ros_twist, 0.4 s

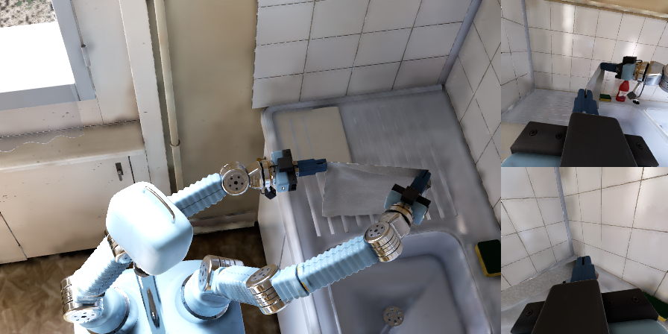R 56 -713 1148, 72 -69 -9, -68 -73 9, 2. L 142 -474 1128, -1 -100 3, -100 1 -6, 2. Camera -719 -84 2672, 49 -12 -86, -18 -98 3

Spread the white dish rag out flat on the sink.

right_twist: {linear: {x: -0.058, y: -0.025, z: -0.027}, angular: {x: 0.16, y: -0.07, z: -0.09}}
right_gripper: {position: 0.000}
left_twist: {linear: {x: -0.045, y: -0.019, z: 0.001}, angular: {x: 0.10, y: -0.22, z: 0.09}}
left_gripper: {position: 0.000}
